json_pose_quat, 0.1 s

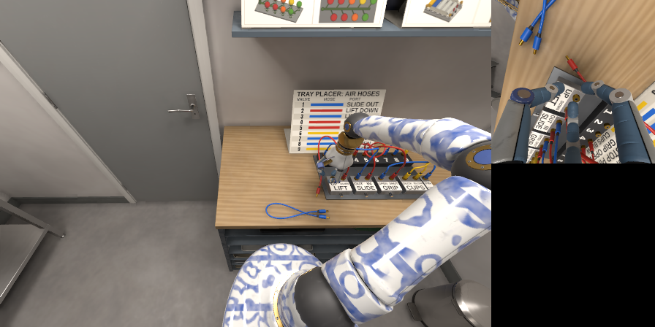R 477 -175 115, 2 0 -100, 100 -2 2, 30, tips 0 -23 146, 19 11 146, -20 11 147. Base. Head 0 50. Camera 17 151 736, 64 0 -77, 0 -100 0
{"arm": {"position": [0.477, -0.175, 0.115], "rotation": [0.005, 0.714, 0.700, 0.008], "gripper": 0.030, "thumb": [0.000, -0.023, 0.146], "index": [0.019, 0.011, 0.146], "middle": [-0.020, 0.011, 0.147]}, "base": [0.000, 0.000, 0.000], "head": [0.000, 0.873]}

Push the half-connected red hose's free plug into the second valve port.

{"arm": {"position": [0.490, -0.167, 0.102], "rotation": [0.002, 0.750, 0.662, 0.000], "index": [0.019, 0.011, 0.147]}}
